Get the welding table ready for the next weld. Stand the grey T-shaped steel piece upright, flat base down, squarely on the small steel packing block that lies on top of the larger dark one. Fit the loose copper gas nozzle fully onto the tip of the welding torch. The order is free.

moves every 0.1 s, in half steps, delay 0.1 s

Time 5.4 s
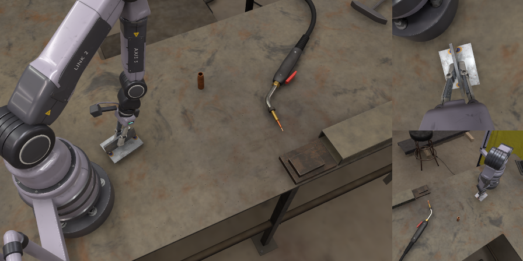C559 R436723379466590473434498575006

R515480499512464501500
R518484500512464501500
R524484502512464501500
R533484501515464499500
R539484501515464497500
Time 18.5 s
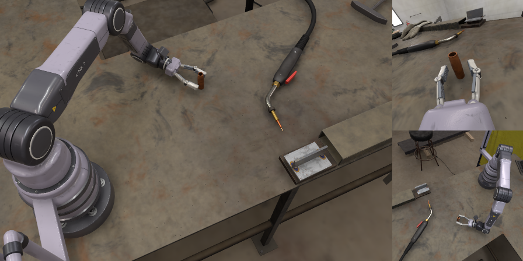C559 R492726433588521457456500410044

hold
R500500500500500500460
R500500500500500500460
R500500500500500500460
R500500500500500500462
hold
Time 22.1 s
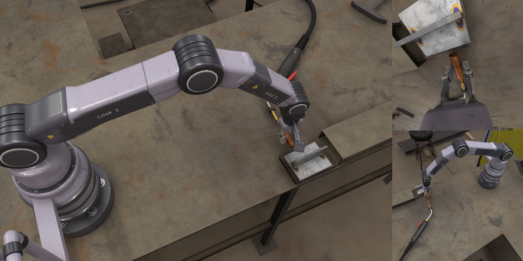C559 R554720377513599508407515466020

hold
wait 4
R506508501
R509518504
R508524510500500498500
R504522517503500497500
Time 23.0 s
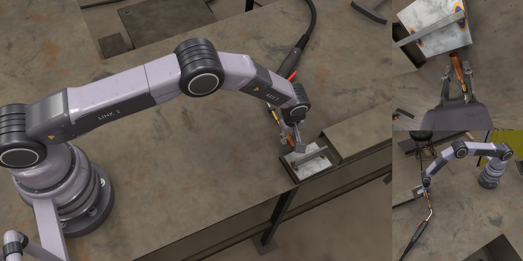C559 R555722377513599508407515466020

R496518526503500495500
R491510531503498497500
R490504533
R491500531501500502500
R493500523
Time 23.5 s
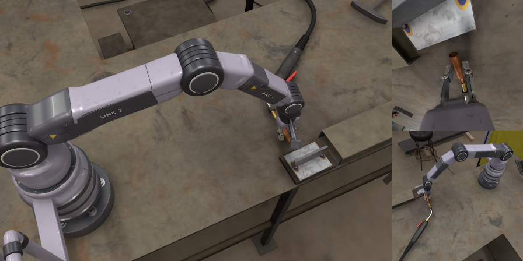C559 R554726384516598510408518466020

R495500513
hold
hold
hold
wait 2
R500500502500502500500
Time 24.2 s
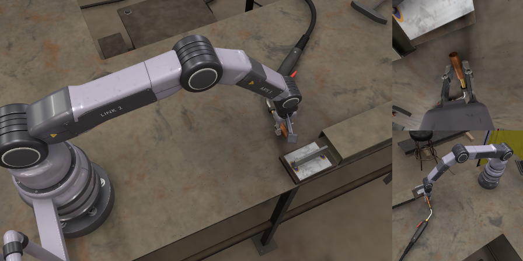C559 R553726387515598510407517466020

R499500504
R499500506
R498498508500502500500
R496500509502502500500
R496500509503500503500
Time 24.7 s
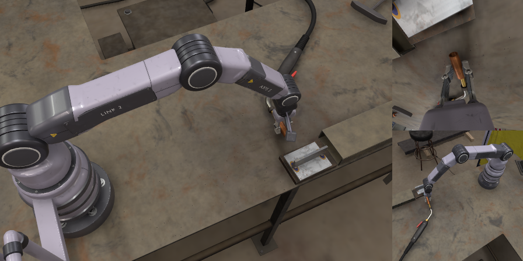C559 R552726388515598510407517468020

R498502510505500503500
R500502510508500502500
hold
R500502502504500501500
hold
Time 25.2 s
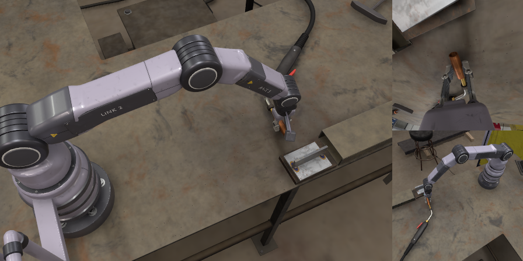C559 R552727390513598515407517469020

R498500500
hold
hold
hold
hold
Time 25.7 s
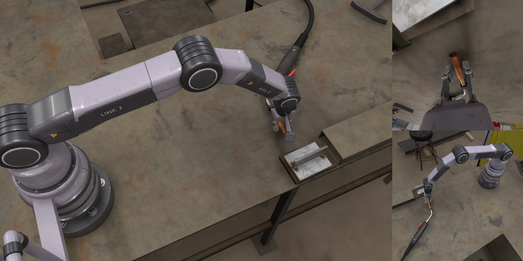C559 R552727390513598515407517469020

hold
hold
R502500499500498500500
R503502497498498500500
R503502497496498499500
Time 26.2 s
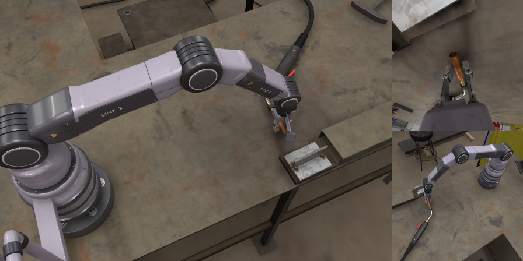C559 R552727390513598515407517468020

R501500496494498499500
R500500498492500498500
R502496500492500498500
hold
hold
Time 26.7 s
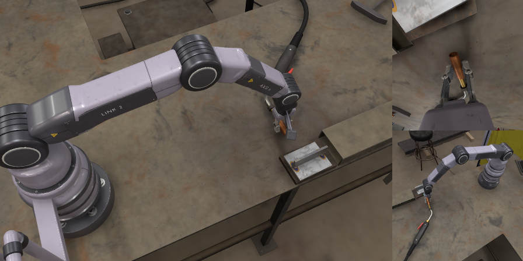C559 R552727390514599510407516466020

hold
R500500498
hold
hold
hold
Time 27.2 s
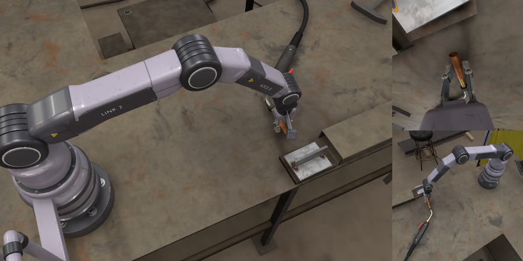C559 R553727390514599510407517466020

hold
hold
hold
hold
R502502500504498501500
R504504499508496502500
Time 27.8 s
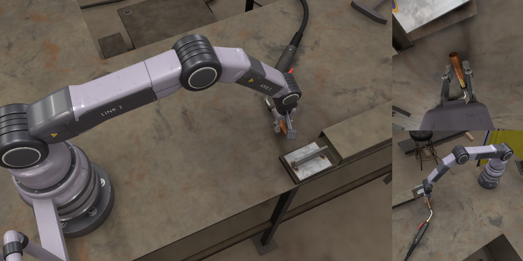C559 R553727390514598510407517466020

R506504499511494505500
R504502499511492505500
R504500499
R502500500500496500500
R500498502495498497500
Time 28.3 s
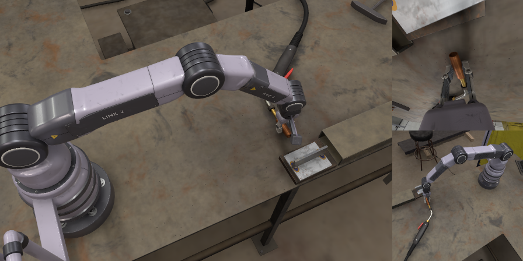C559 R554727389511598518409517463020

R500496502491498496500
R500496502491500496500
R501496502493500496500
R500498502494500499500
hold
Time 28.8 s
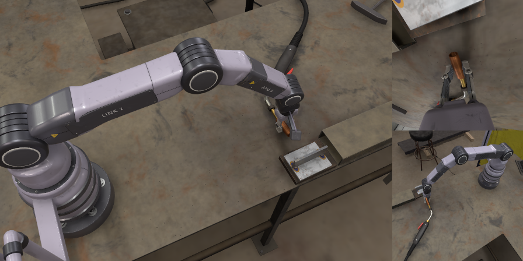C559 R554727390514598511410517461020

R500500500
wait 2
R500500502
R497500503
R497500505
R496500507504500501500
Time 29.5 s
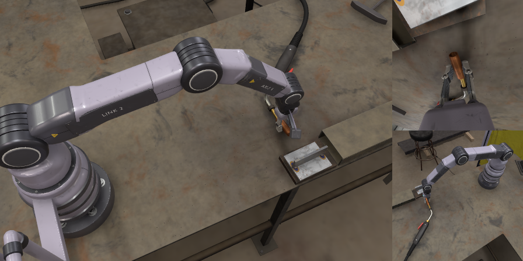C559 R554727390513599511410517461020

R498502510508500502500
R498504508510500502500
hold
hold
hold
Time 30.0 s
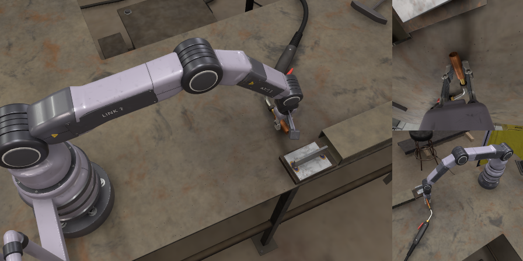C559 R553727392512598516409517462020

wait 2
R499502504507500504500
R497504505513498505500
R496506507513498505500
R496504509511500505500
R498502508507500504500
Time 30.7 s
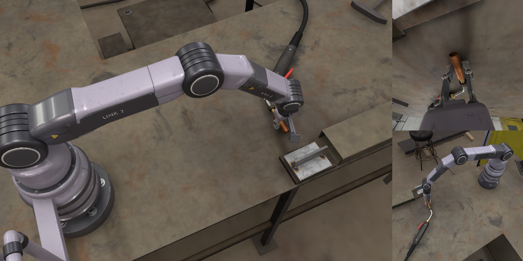C559 R552728393509597524409517462020

hold
hold
R500500500
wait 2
R500500500500500500515
R500500500500500500512
hold
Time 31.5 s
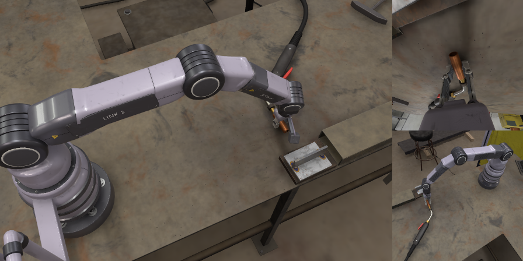C559 R552728394508596526409517463020

hold
hold
hold
R496500507498500500500
R494500519494500499500
R488498534488502497500
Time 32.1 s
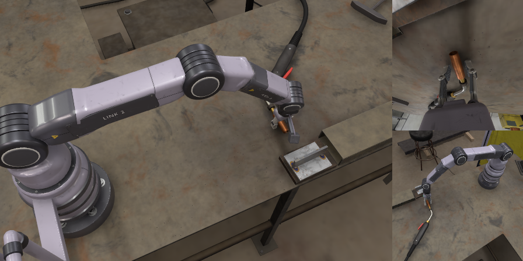C559 R552728394508596525409517463032

R480496551485504494500
R476496560483504494500
R476500560481502494500
R480504551483502494500
R485504538488502497500
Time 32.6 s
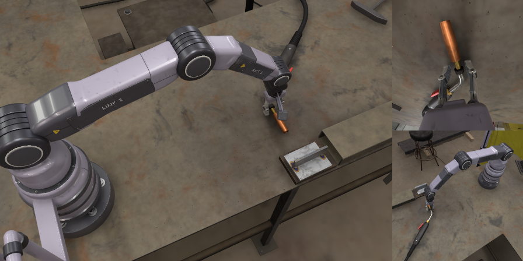C559 R547728407513599512409516462032

R490502524494502499500
hold
hold
hold
R500500500
hold
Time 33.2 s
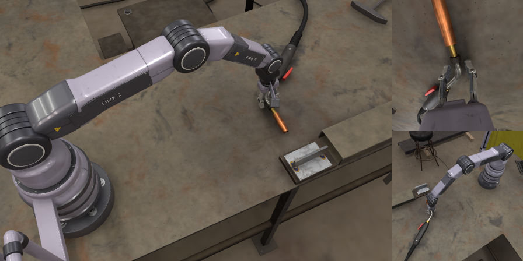C559 R545728413515599506409516463032

hold
R500500500500500500468
hold
hold
hold
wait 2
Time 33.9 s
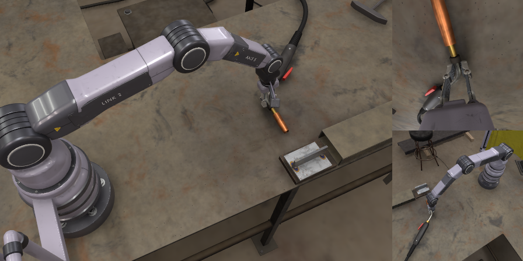C559 R545728413515599506409516463015

hold
hold
R502500499500496500500
R512500493500492500500
R524500487500488498500
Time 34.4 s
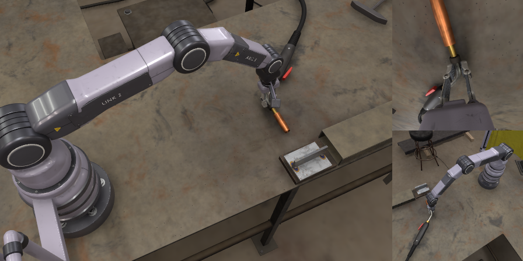C559 R545728413514599506409516461015

R535500481501482496500
R542500477501480496500
R547498476501480496500
R540498478501482496500
R531498482501486496500
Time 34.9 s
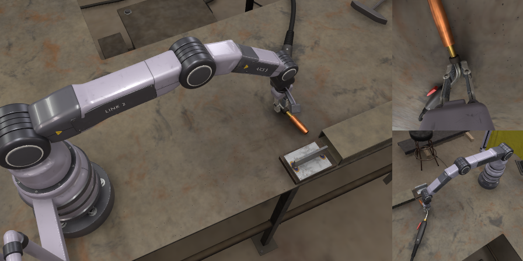C559 R555728408515598510418518446015

R519498488500492498500
R510498492
hold
hold
hold
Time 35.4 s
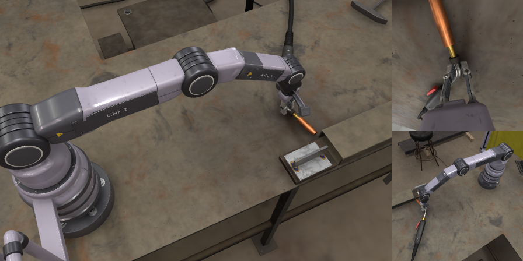C559 R558728407516598511421519441014

hold
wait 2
R502500492500496500500
R503502488500492500500
R504502484500492500500
R506502481500494500500
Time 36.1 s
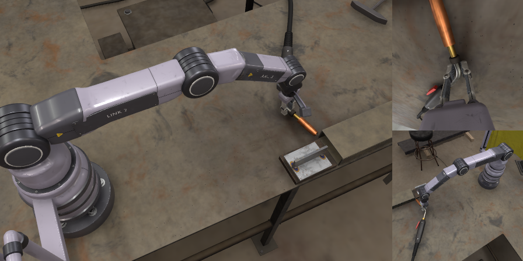C559 R559728406516598512423520439014

R509502478498494500500
R512502476498494500500
R515502473498494500500
R515500469
R517500469498496500500
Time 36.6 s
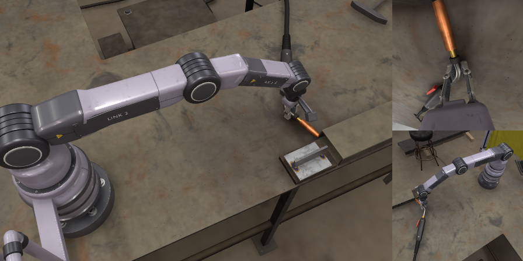C559 R561728402514598514426520435015

R522498466
R522500468
R519500472
hold
R512500482
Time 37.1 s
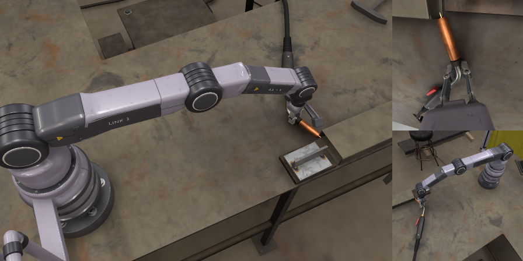C559 R563728398513598514428519433014

hold
hold
hold
hold
hold
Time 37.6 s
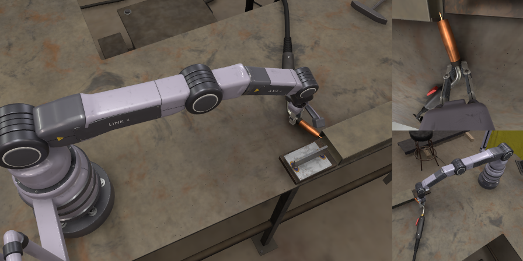C559 R563728398513598514428519433014

hold
hold
hold
hold
hold
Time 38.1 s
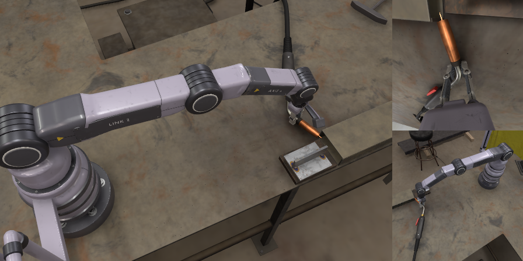C559 R563728398513598514428519433014

hold
hold
hold
hold
hold
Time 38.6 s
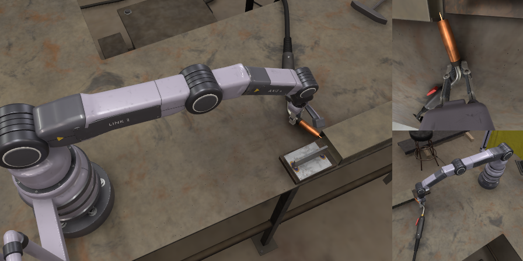C559 R563728398513598514428519433014

hold
hold
R504500491
R494500499
R479500512496510499500
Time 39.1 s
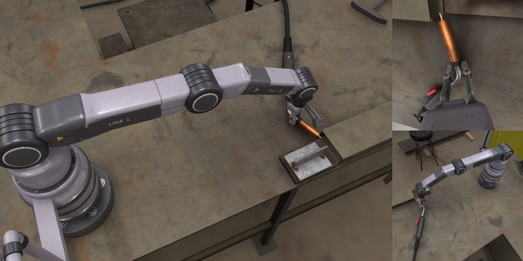C559 R563728398514598514428520434014

R462500524498518501500
R450500529497526503500
R446500529497530503500
R454500522497526503500
R468500515497520503500
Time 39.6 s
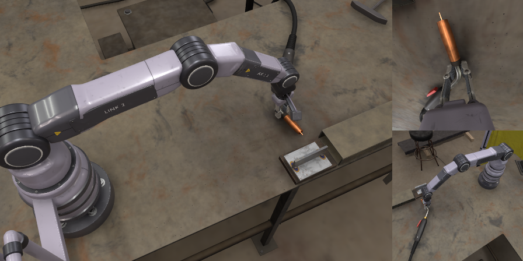C559 R552728404515598509415517450014

R484500507
R493500503500506502500
hold
R500500500500502502500
hold
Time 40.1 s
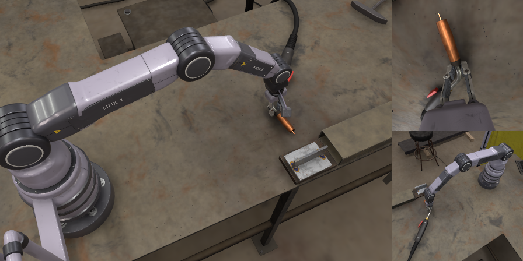C559 R549728405514599507412516455014

hold
hold
hold
hold
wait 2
R500500500500502500530
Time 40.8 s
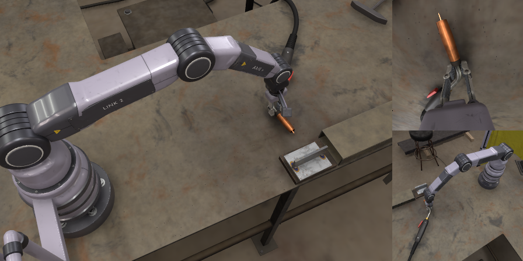C559 R549728405514599507412516455014

R500498500
hold
hold
hold
hold
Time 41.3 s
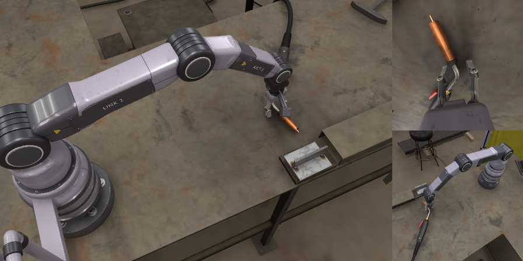C559 R549728405514599507412516455041

hold
hold
hold
hold
R500496498
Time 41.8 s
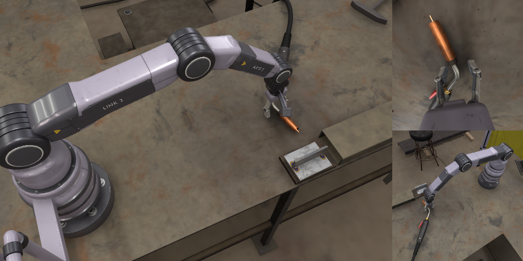C559 R549728405514599507412516455044

R499488498500498500500
R497470497
R494444499
R494422499
R494408499
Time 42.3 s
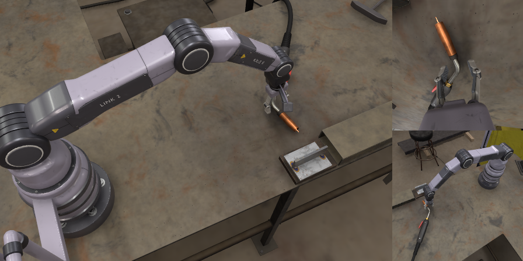C559 R549719405514599507412516455044

R495412497
R497428497
R499454498
R498478500
hold
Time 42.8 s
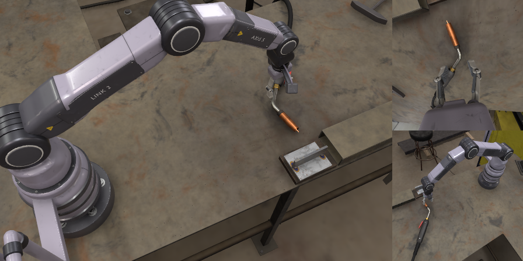C559 R548701404514599507412516455044

hold
hold
hold
hold
hold
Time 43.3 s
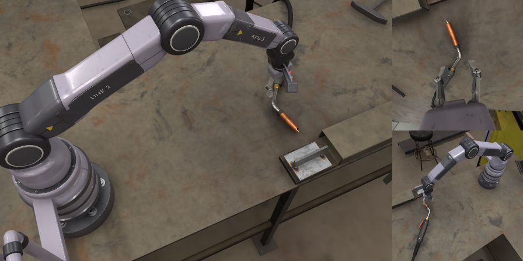C559 R547701404514599507412516455044

hold
hold
hold
hold
hold
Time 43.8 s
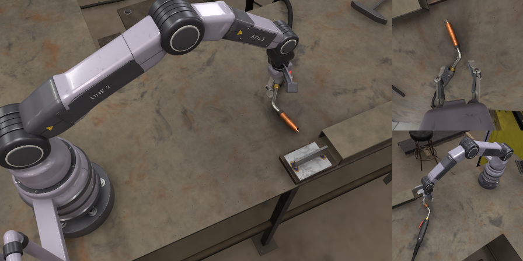C559 R547701404514599507412516455044

done
